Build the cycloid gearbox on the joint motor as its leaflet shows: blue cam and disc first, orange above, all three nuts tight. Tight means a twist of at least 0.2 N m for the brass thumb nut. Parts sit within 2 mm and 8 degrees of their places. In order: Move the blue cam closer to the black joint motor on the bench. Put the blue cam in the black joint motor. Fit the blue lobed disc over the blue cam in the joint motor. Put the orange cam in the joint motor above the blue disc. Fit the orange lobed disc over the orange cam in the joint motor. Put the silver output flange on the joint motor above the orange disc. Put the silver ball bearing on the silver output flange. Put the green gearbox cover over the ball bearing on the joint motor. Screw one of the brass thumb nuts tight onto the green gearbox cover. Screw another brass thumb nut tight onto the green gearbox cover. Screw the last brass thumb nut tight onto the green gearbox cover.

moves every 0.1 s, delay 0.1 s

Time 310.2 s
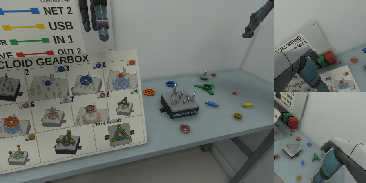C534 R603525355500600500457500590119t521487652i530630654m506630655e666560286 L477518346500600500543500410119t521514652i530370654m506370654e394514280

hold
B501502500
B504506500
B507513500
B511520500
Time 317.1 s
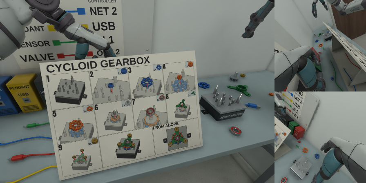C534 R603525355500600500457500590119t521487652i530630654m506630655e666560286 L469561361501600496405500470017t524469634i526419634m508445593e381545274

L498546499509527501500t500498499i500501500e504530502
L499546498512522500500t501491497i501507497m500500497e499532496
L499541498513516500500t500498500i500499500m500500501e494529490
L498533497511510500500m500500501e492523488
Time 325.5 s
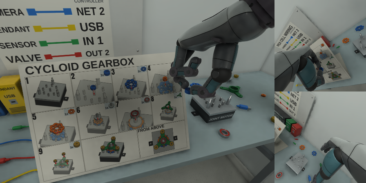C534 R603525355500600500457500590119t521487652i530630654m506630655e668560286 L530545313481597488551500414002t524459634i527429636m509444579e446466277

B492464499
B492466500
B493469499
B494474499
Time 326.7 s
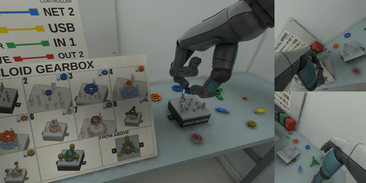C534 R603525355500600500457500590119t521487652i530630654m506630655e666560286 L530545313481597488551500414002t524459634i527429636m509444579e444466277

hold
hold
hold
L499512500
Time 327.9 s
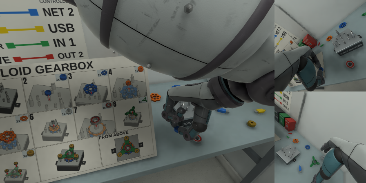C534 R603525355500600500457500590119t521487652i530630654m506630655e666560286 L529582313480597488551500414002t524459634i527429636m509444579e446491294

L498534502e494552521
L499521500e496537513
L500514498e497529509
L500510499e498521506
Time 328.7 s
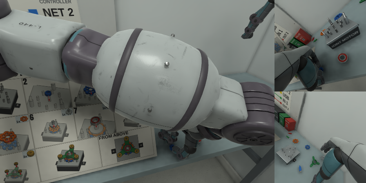C534 R603526355500600500457500590119t521487652i530630654m506630655e666561286 L529598313481597488551500414002t524459634i527429636m509444579e443513301

hold
hold
L500501501
L500503501
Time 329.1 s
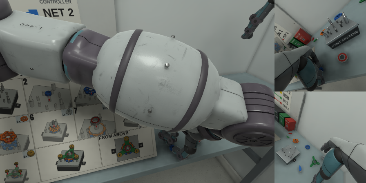C534 R603526355500600500457500590119t521487652i530630654m506630655e666561286 L529598313481597488551500414002t524459634i527429636m509444579e443513302

L500504500
L500503500
L500503500
L500503501
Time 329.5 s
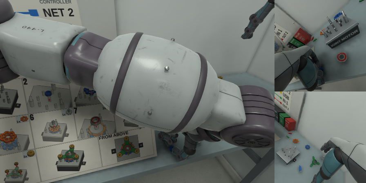C534 R603526355500600500457500590119t521487652i530630654m506630655e666561286 L529600313481597488551500414002t524459634i527429636m509444579e443514302

hold
L500500500
hold
hold
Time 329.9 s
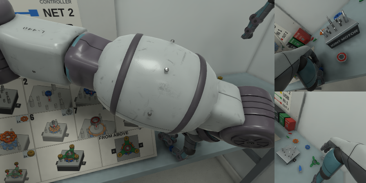C534 R603526355500600500457500590119t521487652i530630654m506630655e666561286 L529600313481597488551500414002t524460634i527429636m509444579e443514302

hold
hold
hold
Lt502492497i501507496
Lt500498499i500502499
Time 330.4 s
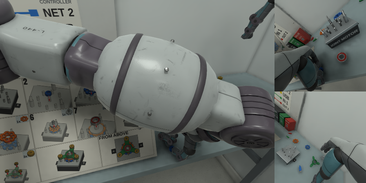C534 R603526355500600500457500590119t521487652i530630654m506630655e666561286 L529600313481597488551500414002t524460634i527429636m509444579e443514302

L500500499t500501500i500499500
hold
Lt500502500i500498500
hold
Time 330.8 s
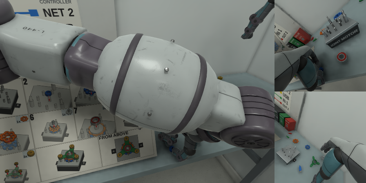C534 R603526355500600500457500590119t521487652i530630654m506630655e666561286 L529600313481597488551500414004t525461634i527428636m509444579e443514302

Lt500503500i499494500m500501504
Lt500503500i499494500m500500507
Lt499501500m500500507
Lm500500508
Lm500500507
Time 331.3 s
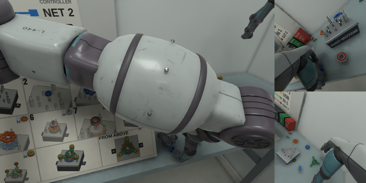C534 R603526355500600500457500590119t521487652i530630654m506630655e666561286 L529600313481597488551500414010t524463634i526422636m509445586e443514302

L499499500t500499499m500501506
hold
L499498500
L500496500
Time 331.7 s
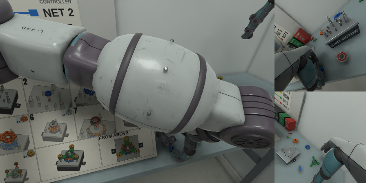C534 R603526355500600500457500590119t521487652i530630654m506630655e666561286 L528600313481597488551500414008t524462633i526421636m509446592e443514302

L500491501
L500487501
L499479500
L499475499
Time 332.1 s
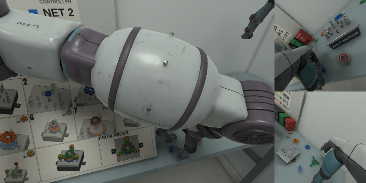C534 R603526355500600500457500590119t521487652i530630654m506630655e666561286 L528596313481597488551500414008t524462633i526421636m509446593e442512301

L499478499
L500486500
L500493500
hold
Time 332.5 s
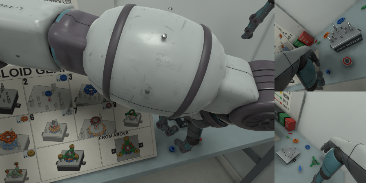C534 R603526355500600500457500590119t521487652i530630654m506630655e666561286 L528587313481597489551500414008t524462633i526421636m509446593e441509300

hold
hold
R500498500 L501499500
R500495500e499496501 L501496501e502501501
R500490499 L501491501e500501501
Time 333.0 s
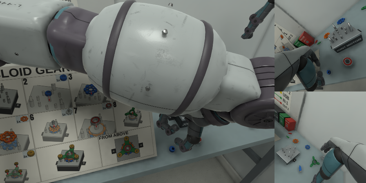C534 R603525355500600500457500590119t521487652i530630654m506630655e666560286 L528587313481597488551500414008t524462633i526421636m509446593e441509300

R500485499e500488500 L501485500501499500500e499499501
R500482499e500483500 L500482499e499497500
R500476500e500478500 L500476500e499491499
R500474500e500475500 L500474500e498488498
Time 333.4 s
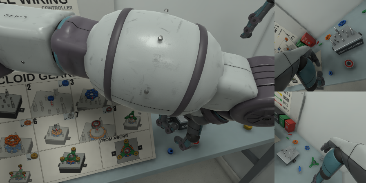C534 R603525356500600500457500590119t521487652i530630654m506630655e665559288 L528587315481598489552501414008t524462633i526421636m509446593e440514301

R500470500501500500500e501471500 L500470500e498486498
R500473499e501474499 L500474500e499486498
R500477499e501477499 L500477500e499485498
R501480500e500480499 L500480501e500485498
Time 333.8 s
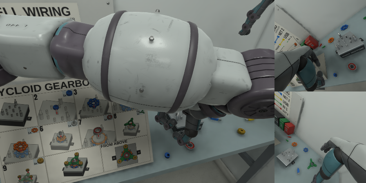C534 R602523358500600501457499590119t521487652i530630654m506630655e664558290 L527585317481598489552501414008t524462633i526421636m509446593e438517303

R501480501e500479499 L500479501e500484498
R500475500e501475499 L500476500e500481497
R499478500e501477499 L499478500e500481497
R500479499e501480499 L499480499e500482497
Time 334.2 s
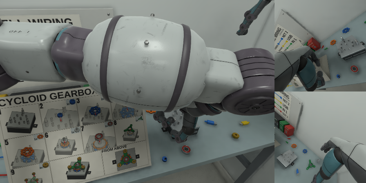C534 R601523360500600501457499590119t521487652i530630654m506630655e664557291 L526585319481597489552501414008t524462633i526421636m509446593e437519303

R500482500e500483499 L500482500e500483497
R500479500e501479498 L501479500e501480497
R500476500e501476497 L500476501e501477496
R500475499e501475497 L500475500e500477496
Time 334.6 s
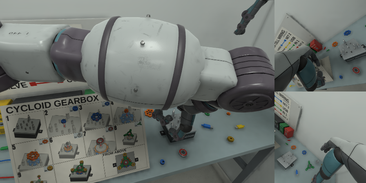C534 R600524362500600501457499590119t521487652i530630654m506630655e663558293 L525586321481597489552501414008t524462633i526421636m509446593e436520304

R500473499e501474497 L500473499501500501500e500477495
R500473499501500501500e502474497 L500474499e501478494
R501478500e502478497 L500478500e500480494
R501484500e501483497 L500484500e499484495
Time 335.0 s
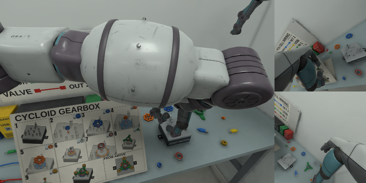C534 R598524365499600501457498590119t521487652i530630654m506630655e662558295 L523586324480597490552502414008t524462633i526421636m509446593e435521305

R501480500e501478497 L500480500e499481494
R500477499e502475496 L500477501e499479493
R500479499e502477496 L500479500e499480493
R500482499e502479496 L500482499e499483493
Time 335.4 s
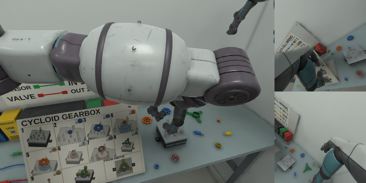C534 R597525369499600501457498590119t521487652i530630654m506630655e661559297 L521587328480597490552502414008t524462633i526421636m509446593e433523307

R500482500e502479495 L500482499e499483492
R500480500e503476494 L500481500e499482490
R500480500e503474492 L500480500e499481488
R500481500e504473490 L500481500e499482486
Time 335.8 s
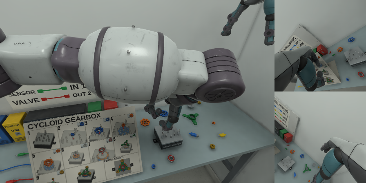C534 R594528374499600501457498590119t521487652i530630654m506630655e659559300 L519590333480597490552502414008t524462633i526421636m509446593e430526308

R499486501e505474489 L500485500e500483484
R499491502500500499500e504479491 L500492500499501499500e499492488
R499497503499500499500 L500497500e498504493
R499502504 L500502501499500499500e497514500
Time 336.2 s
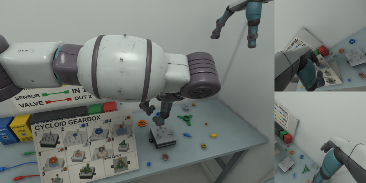C534 R590533383500600501457499590119t521486652i530630654m506630655e657560305 L515595342480597489551501414008t524462633i526421636m509446593e426533312

R499500503 L500499502e499508501
hold
hold
L500497499
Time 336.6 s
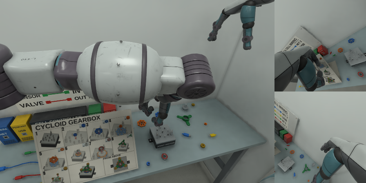C534 R589534384500600500457500590119t521486652i530630654m506630655e657560304 L515595342481597488551500414008t524462633i526421636m509446593e426536312

R501498498500500500500
Ri499500500m500492500
Ri496500500m500468494
Ri493500499m501438471
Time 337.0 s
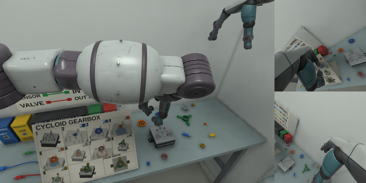C534 R590534384500600500457500590119t521486652i529630654m506625654e657560305 L515595342481597489551500414008t524462633i526421636m509446593e426536313

R500499499i493500499m502436445
hold
hold
Rm501497491
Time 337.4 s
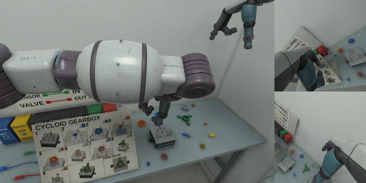C534 R590534384500600500457500590086t521486652i522629653m508556602e657560305 L515595342481597489551500414008t524462633i526421636m509446593e426535312

Rm501499493
hold
hold
hold
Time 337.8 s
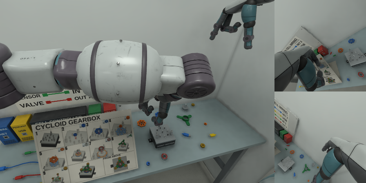C534 R590534384500600500457500590085t521486652i522629653m509554593e657560304 L515595342481597489551500414008t524462633i526421636m509446593e426535312

hold
R493511499500501500500t500502501i500491502 L487496499500501500500e488479493
R486524499500502500500t500506501i500487502 L472492499500503499500e473457483
R476540498500504500500t500509501i500485501 L454487499501508498500e453437468
R469548497500506500500t500511501i500488500 L442486499501513497500e437449459
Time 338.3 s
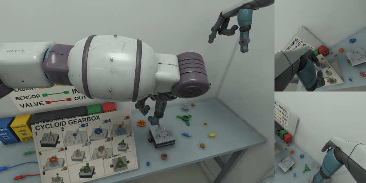C534 R586540383500600500459500591077t521489652i522619655m509554593e655567306 L507594342481598489549500413008t524462633i526421636m509446593e415521306

R466554496500507500500t500511501i500490500 L434485498501515496500e424474453
R466555496500507500500i500490498 L433487496501515496500e419497450
R466555496500507500500t500504499i500489492 L435487496501515496500e422504444
R468555495500507499500t500506499i502489486e493527497 L437488496501515496500e426508439
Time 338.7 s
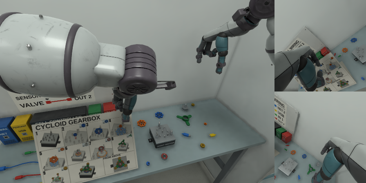C534 R573562382499600500468500595057t522501654i522604653m509554593e652583305 L482588341483598495529500404008t524462633i526421636m509446593e385515286

R469555494500507499500t500509499i503491483 L438491497500515496500e430522436
R469557494500507500500t500509498i503491488 L438494497500515496500
R468555493500507500500t500509494i501491495 L437495498500515496500
R467557490500507500500t502510486i501490499 L436498497500515496500
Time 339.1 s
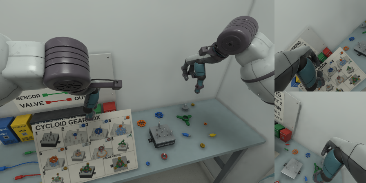C534 R560585380500600500478500598041t522511652i525591635m509554593e649592304 L457585340488599499508500400008t524462633i526421636m509446593e359524259

R467555488500507500500t502511482i500495500 L434499497500515496500e458522427
R468554485500508500500t502510486i501496500 L432498497500515496500e466519427
R469553482500508500500t500509493i500499500e484530500 L433499498500515496500e474518433
R470550479501507500500t500510498e481534497 L435499499499515496500
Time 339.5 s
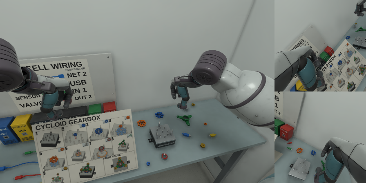C534 R547608374500600500489500599023t524525634i526583635m509554593e645602303 L430584339493600501486500401008t524462633i526421636m509446593e345532230

R471552477500507500500e480536495 L435501500499515496500
R472551476500507500500t500498499i500497499m500500499 L435501501499514496500
R475551473500507500500t501501498i501492497m500500497 L442500501499512497500
R478551469500507500500t501500500i500501500m499500500 L453500501499510498500
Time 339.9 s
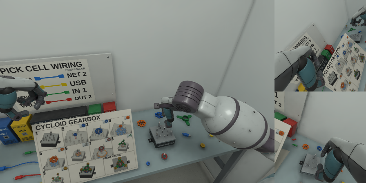C534 R535629365499600500499500600017t524531633i526581635m509554593e636617300 L404584339498600501466500406008t524462633i526421636m509446593e341539213

R482551467500507500500t500503500i499503501m500500501 L467499501499506499500
R485551467500507500500t500502501 L478500501499503500500
R490546470500506499500e491523478 L489501501
R493538475500505499500e495517481 L496501501500500500500
